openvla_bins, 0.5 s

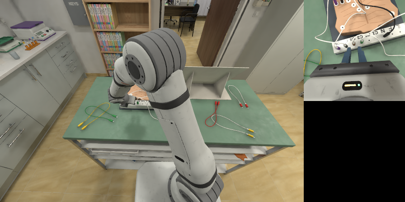R -139 2 776, 13 14 98, 97 16 -15, 20. Base. Head 0 48. Camera 690, 0 -67 -74

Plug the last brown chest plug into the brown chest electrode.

133 120 106 124 132 117 71 128 128 128 128 128
